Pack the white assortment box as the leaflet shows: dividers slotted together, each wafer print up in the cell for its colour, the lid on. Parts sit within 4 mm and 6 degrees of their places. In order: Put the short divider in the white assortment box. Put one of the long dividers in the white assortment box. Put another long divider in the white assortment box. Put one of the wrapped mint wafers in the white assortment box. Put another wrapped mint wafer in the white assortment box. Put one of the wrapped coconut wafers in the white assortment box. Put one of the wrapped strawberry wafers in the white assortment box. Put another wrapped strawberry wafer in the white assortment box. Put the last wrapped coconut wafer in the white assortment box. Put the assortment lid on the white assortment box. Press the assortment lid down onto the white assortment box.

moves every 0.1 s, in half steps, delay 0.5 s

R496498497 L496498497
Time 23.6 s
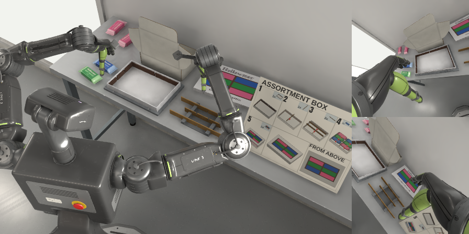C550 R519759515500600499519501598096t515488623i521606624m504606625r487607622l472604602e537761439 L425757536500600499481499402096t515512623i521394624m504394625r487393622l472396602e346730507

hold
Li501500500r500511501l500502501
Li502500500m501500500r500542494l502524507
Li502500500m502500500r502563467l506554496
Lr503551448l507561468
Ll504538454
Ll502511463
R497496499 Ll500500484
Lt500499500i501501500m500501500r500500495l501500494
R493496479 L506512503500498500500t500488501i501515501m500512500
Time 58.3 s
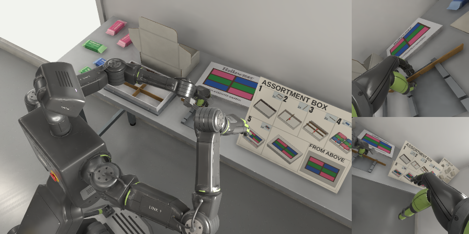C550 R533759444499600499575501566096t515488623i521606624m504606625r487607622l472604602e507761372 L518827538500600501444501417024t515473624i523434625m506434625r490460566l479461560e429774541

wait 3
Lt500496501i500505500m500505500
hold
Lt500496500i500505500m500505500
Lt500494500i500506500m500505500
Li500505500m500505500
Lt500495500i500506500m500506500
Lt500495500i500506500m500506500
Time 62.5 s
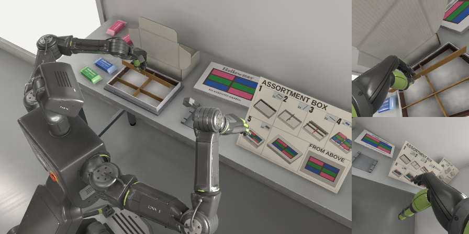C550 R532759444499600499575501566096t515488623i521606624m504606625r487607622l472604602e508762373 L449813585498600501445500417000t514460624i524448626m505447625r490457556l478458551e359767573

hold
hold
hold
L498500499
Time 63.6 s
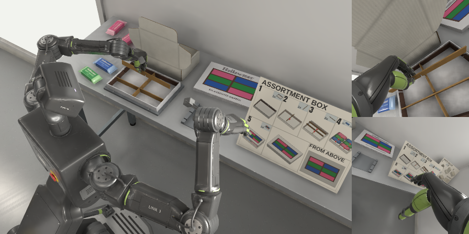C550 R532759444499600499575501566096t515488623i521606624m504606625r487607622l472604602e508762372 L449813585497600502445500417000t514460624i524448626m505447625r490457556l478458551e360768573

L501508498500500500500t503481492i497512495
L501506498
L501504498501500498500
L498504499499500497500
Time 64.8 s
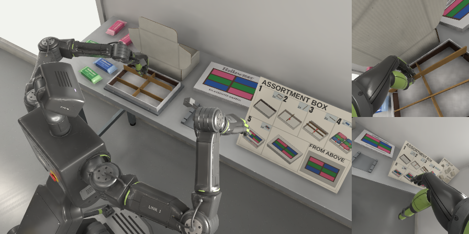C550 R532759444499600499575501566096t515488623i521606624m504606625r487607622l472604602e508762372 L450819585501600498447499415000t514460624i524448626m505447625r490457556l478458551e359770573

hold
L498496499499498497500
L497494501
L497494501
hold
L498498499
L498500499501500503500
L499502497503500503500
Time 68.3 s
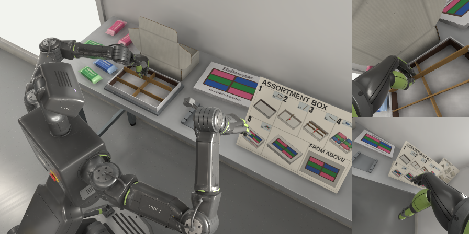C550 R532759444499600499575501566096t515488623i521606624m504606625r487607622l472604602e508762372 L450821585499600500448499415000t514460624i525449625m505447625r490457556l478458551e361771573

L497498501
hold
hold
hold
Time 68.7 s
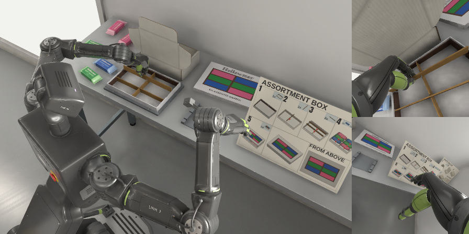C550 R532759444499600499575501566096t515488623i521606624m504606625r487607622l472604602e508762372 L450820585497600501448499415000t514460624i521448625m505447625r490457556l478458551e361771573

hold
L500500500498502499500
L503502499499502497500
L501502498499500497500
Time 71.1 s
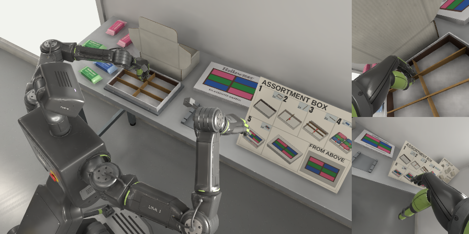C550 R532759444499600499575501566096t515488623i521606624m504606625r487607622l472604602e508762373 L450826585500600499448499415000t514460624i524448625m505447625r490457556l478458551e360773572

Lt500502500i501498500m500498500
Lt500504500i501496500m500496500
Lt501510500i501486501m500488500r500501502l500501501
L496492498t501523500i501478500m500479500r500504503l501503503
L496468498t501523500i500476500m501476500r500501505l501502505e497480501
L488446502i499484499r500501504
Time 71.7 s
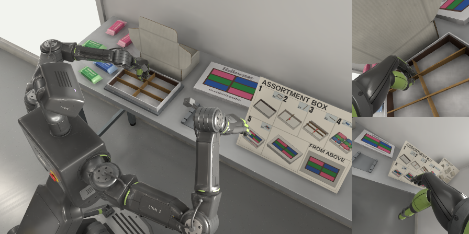C550 R532759444499600499575501566096t515488623i521606624m504606625r487607622l472604602e508762373 L450826585500600499448499415000t514462624i524448625m505447626r490457556l478458551e360773572

L450448511500504500500t500506500r500499505
L407466523500508500500r500501505l500499503
L380480531500512500500
L369486531500512500500r500500502l500500502
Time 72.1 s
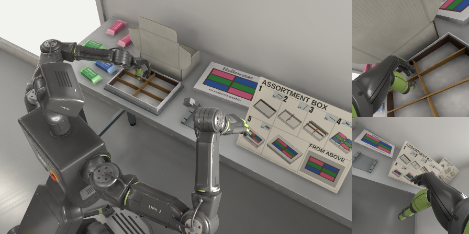C550 R532759444499600499575501566096t515488623i521606624m504606625r487607622l472604602e508762372 L450826584500600499448499415032t514477624i525431626m505431626r490459558l478461553e360773572

L367490532500512500500r500500501l500500501
L370490533500512500500
L371490532500512500500l500500501
L371488532500512500500
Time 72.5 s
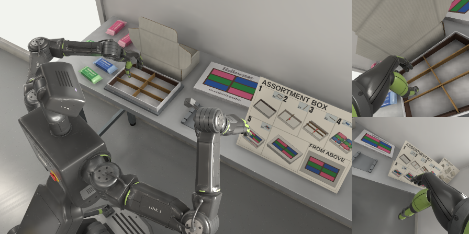C550 R533759444499600500575501566096t515488623i521606624m504606625r487607622l472604602e507761372 L438816588500600500444500417054t515488624i524419625m506418625r490460564l479460557e349769571

L374490530500512500500
L382496527500512500500l501501501e434500430
L415516520500508500500e460506452
L453534513500504500500
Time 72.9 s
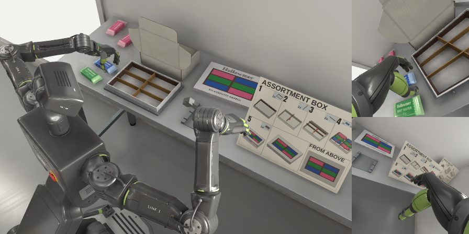C550 R532759444499600499575501566096t515488623i521606624m504606625r487607622l472604602e507761372 L409814595500600500437500422054t514488624i524419625m506418625r490460566l478460558e322768560

L482528505
hold
hold
hold
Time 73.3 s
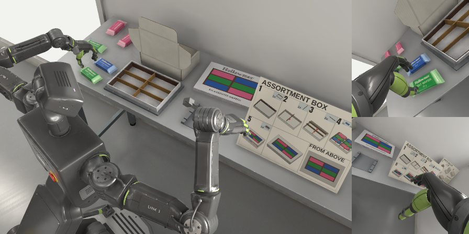C550 R532759444499600499575501566096t515488623i521606624m504606625r487607622l472604602e507761372 L383813601501600500431500428054t514488624i524419625m506418625r490460566l479461560e304766543

hold
hold
L500500500
L502500501
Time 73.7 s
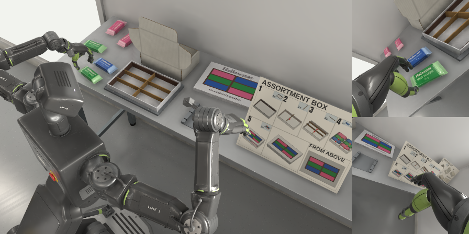C550 R532759444499600499575501566096t515488623i521606624m504606625r487607622l472604602e508761372 L380818602501600500430500429054t514488624i524419625m506418625r490460566l479461560e302767540

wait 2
L501498498
hold
L501502498
L499524493
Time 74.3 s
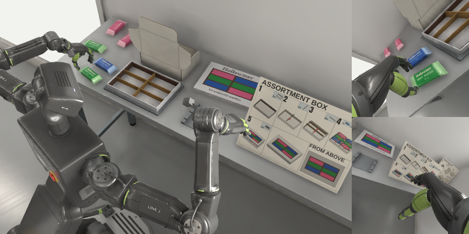C550 R532759444499600499575501566096t515488623i521606624m504606625r487607622l472604602e508761372 L380818602500600500430500429054t514488624i524419625m506418625r490460566l479461560e302767540

L498546488
L499550491502500501500
L500542496
L501526498
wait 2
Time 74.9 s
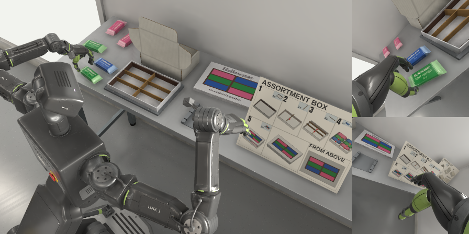C550 R532759444499600499575501566096t515488623i521606624m504606625r487607622l472604602e508761372 L380822601500600500430500429054t514488624i524419625m506418625r490460566l479461560e302767540

hold
hold
L497496497t501495500i500505500m500505500
L495496496
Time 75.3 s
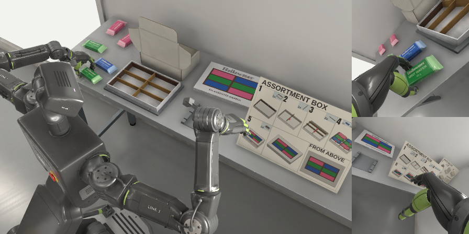C550 R532759444499600499575501566096t515488623i521606624m504606625r487607622l472604602e508761372 L380830600500600500430500429054t514488624i524419625m506418625r490460566l479461560e302766540

Lt500495500i500505500m500505500
Lt500501500i499500500m501505500
Lt500495499i499502500m500503499
Lt501482497i499508499m500507498r500500498l500500498
Lt503469493i499514498m499512496r500500497
Lt503468492i499515497m500514496l501500497
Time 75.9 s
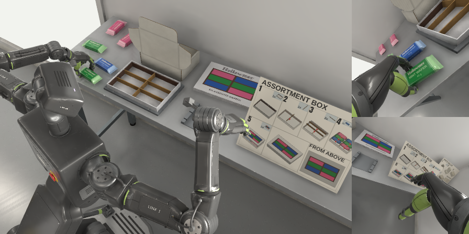C550 R532759444499600499575501566096t515488623i521606624m504606625r487607622l472604602e508761372 L379829600500600501430500429049t515485624i524422625m506422625r490460566l479461560e301766540

Lt503469492i499517497m500516496r500500497l501499497
Lr500500497
L501492498m499516495r500500497l500500498
L501484498r500500497l500500498
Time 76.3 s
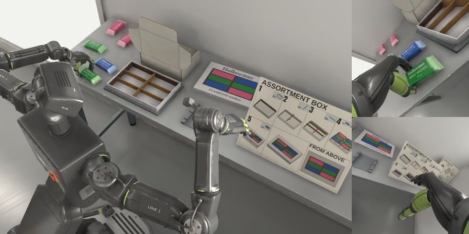C550 R532759444499600499575501566096t515488623i521606624m504606625r487607622l472604602e508761372 L379829600500600501430500429046t515484624i523423625m506424625r490460566l479461560e301766539

L500474500
L501464498t503468491r500499497l500499498
L511450494499500502500
L527442488503498503500
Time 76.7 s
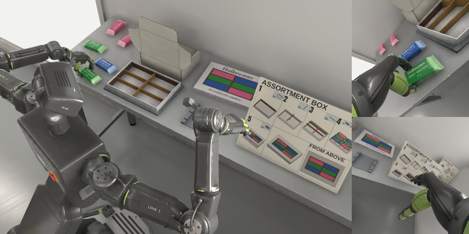C550 R532759444499600499575501566096t515488623i521606624m504606625r487607622l472604602e508761372 L379829600500600501430500429043t515482624i524424625m507424625r490460562l479460556e301766539

L564454473506496507500r499499499l500499498
L598470459509494510500
L618482453510494511500
L623484453512492512500r500499499l500499499
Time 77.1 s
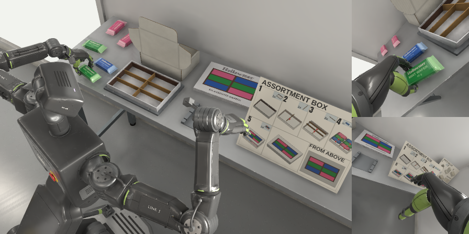C550 R532759444499600499575501566096t515488623i521606624m504606625r487607622l472604602e508761372 L379824600500600501430500429043t515483624i524424625m506425625r490460559l479460554e301766539

L621484452512492512500e619508593
Re497496497 L619484451512492512500e638500584
L619484451512492512500
L619484451512492512500
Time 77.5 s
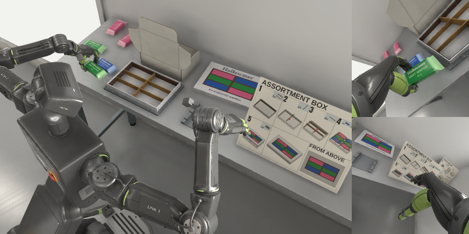C550 R532759444499600499575501566096t515488623i521606624m504606625r487607622l472604602e508761372 L391815595495600504432500427043t515482624i524424625m506425625r490459557l478459551e307766546

L620484449510492511500
L620484449512494512500e675486512
L615486451512494512500e664480494
L605490454510494511500
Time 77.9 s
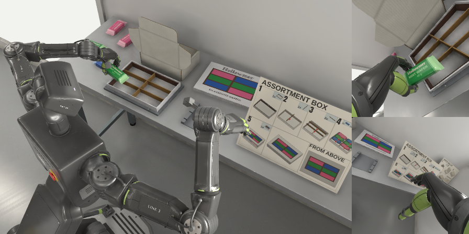C550 R532759444499600499575501566096t515488623i521606624m504606625r487607622l472604602e507761372 L417812585486598512436500423043t515482624i524424625m506425625r490458556l478458551e331768565

L573510466508496508500
L541526481506498502500
L511526494
L500510500
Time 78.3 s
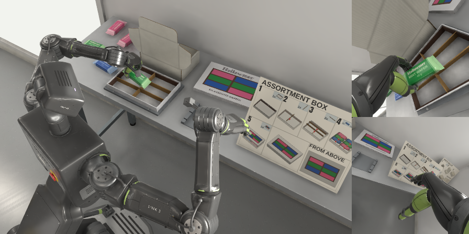C550 R532759444499600499575501566096t515488623i521606624m504606625r487607622l472604602e507761372 L443809575476595520441502420043t515482624i524424625m506425625r490458556l478458551e367766573

hold
hold
hold
hold
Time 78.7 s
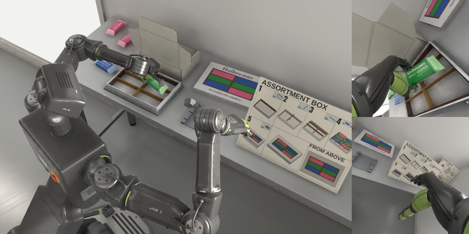C550 R533759443499600500575501566096t515488623i521606624m504606625r487607622l472604602e508762373 L460811568469592525443503418043t515482624i524424625m506425625r490458556l478458551e390766569

hold
L493498501
hold
hold
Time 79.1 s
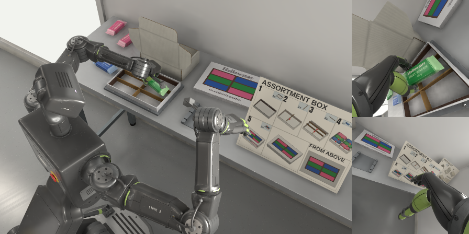C550 R532759444499600499575501566096t515488623i521606624m504606625r487607622l472604602e508762373 L460813568470592525443503418043t515482624i524424625m506425625r490458556l478458551e391767569

hold
L499512502498502504500
L500528504499504506500
L500532504499502506500
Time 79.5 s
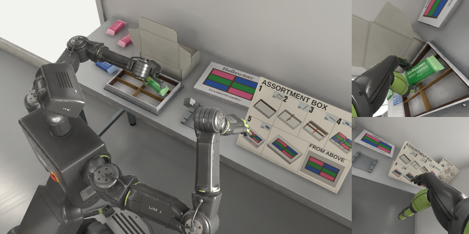C550 R533759444499600499575501566096t515488623i521606624m504606625r487607622l472604602e508762373 L460813568470592525443503418043t515482624i524424625m506425625r490458556l478458551e391767569

L502526501
L501520498
L501516498
hold
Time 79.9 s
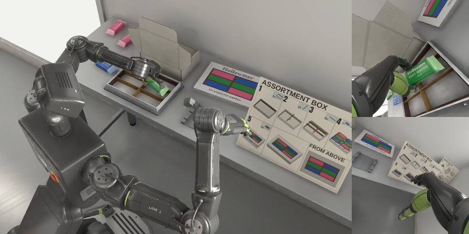C550 R532759444499600499575501566096t515488623i521606624m504606625r487607622l472604602e508762373 L460814568469592525443503418043t515482624i524424625m506425625r490458556l478458551e391767569

L498502499
hold
hold
L498496499t502483497i499508499m500508498
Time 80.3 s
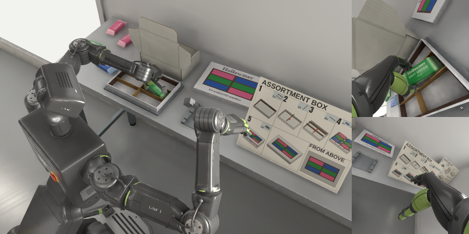C550 R533759444499600499575501566096t515488623i521606624m504606625r487607622l472604602e508762373 L460820569466591525442501418043t515482624i524424625m506425625r490458556l478458551e392770568

Lt499500500i500501500m500501500
L497494501t500502500i500498500m500498500
Lt500504500i500496500m500496500
Lt500509500i500490500m500490500r500501502l500501501
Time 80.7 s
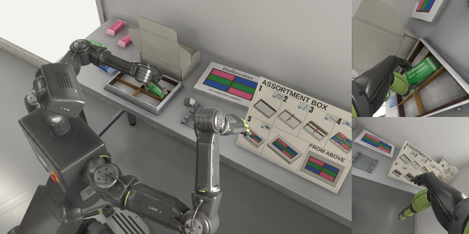C550 R532759444499600499575501566096t515488623i521606624m504606625r487607622l472604602e508762373 L461821568466591525442501418043t515482624i524424625m506425625r490458556l478458551e392771568

L496494500m500491500r500503503l501503503
L489470506t500504500i500496500m500495500r500501506l500501504
L478448516499500497500r500501504l500501503
L447454547496498494500m500501500r500500503l501501506e429478519
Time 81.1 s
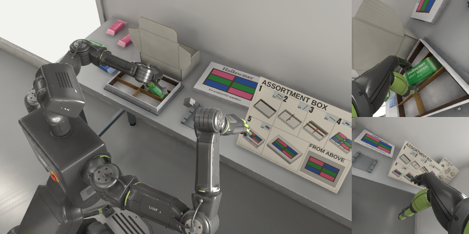C550 R533759444499600499575501566096t515488623i521606624m504606625r487607622l472604602e508762373 L461821568466591525442501419047t515485625i524423625m506424625r490458556l478458551e392771568

L416478575495496491500t500499500r500500502e392488523
L398492591493494491500r500500502e370500518
L397494593494494489500r500500502e369502507
L398498591494494489500r500500502e372506495
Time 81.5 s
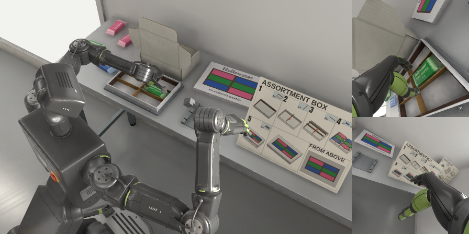C550 R533759444499600499575501566096t515488623i521606624m504606625r487607622l472604602e508762373 L460818569466591525442501418064t515493625i524414626m506414625r490460559l478460553e392770569

L398496589494494489500r500500502e378504485
L398496589493494491500
L400496592491494490500
L401496594492496488500
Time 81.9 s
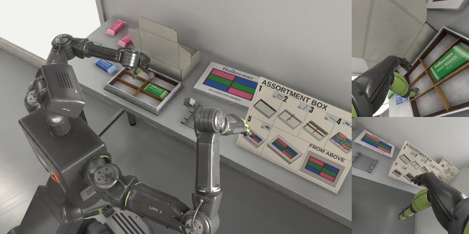C550 R532758444499600500575501566096t515488623i521606624m504606625r487607622l472604602e508762373 L445812583471593521444501417062t515492624i524415626m506415625r490460563l479461559e371767573

L404496596494498489500
L406498597494498489500
L405498599493498486500
L407498599493500486500
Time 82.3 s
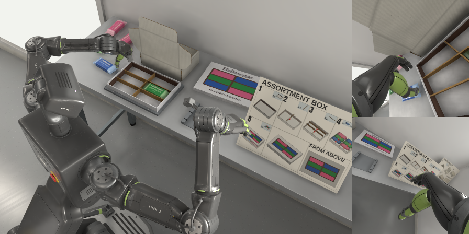C550 R532759444499600499575501566096t515488623i521606624m504606625r487607622l472604602e508762373 L424812602478596515448501414062t515492624i524415626m506415625r490460565l479461559e345768570

L409498600493502486500
L412498597492500488500
L418504589494500489500
L443522562497500492500e522500514
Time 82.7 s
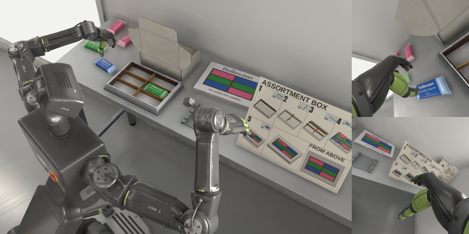C550 R532759444499600499575501566096t515488623i521606624m504606625r487607622l472604602e508762373 L404812622485599508450500413062t515492624i524415626m506415625r490460566l479461559e329769564

L468538534500500496500e515504511
L488528512e508504506
Le500504500
hold
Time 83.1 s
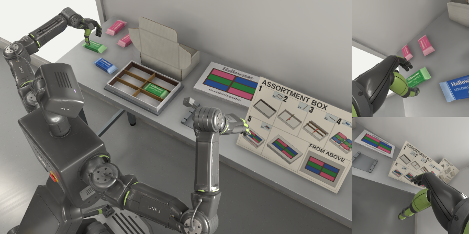C550 R532759444499600499575501566096t515488623i521606624m504606625r487607622l472604602e508762373 L384812644496600502450499413062t515492624i524415626m506415625r490460566l479461559e327769563

hold
hold
hold
hold
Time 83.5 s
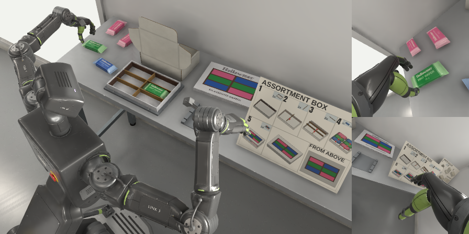C550 R532759444499600499575501566096t515488623i521606624m504606625r487607622l472604602e508762373 L376818653500600500450500413062t515492624i524415626m506415625r490460566l479461559e331770565

hold
L502496494
hold
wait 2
L501522492
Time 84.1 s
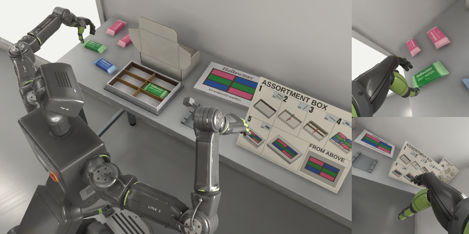C550 R532759444499600499575501566096t515488623i521606624m504606625r487607622l472604602e508762373 L376818653500600500450500413062t515492624i524415626m506415625r490460566l479461559e331770565

L504546486
L503552488498500499500
L501542492
L502524496
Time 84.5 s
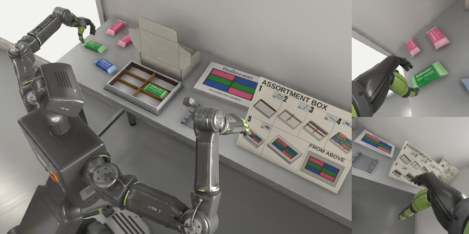C550 R532759444499600499575501566096t515488623i521606624m504606625r487607622l472604602e508762373 L376818653500600500450500413062t515492624i524415626m506415625r490460566l479461559e331770564

hold
hold
L499496497
hold
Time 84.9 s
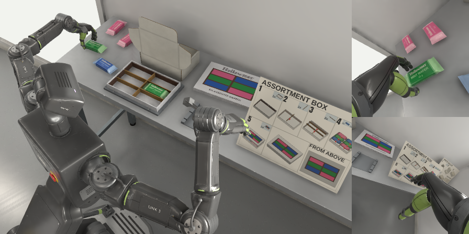C550 R532759444499600499575501566096t515488623i521606624m504606625r487607622l472604602e508762373 L377827651500600499450500413062t515492624i524415626m506415625r490460566l479461559e330772564

hold
Lt500495500i500505500m500505500
hold
Li500505500m500505500
Lt500496500i500505500m500505500
Lt500496500i500505500m500505500
Lt500496500i500505500m500505500
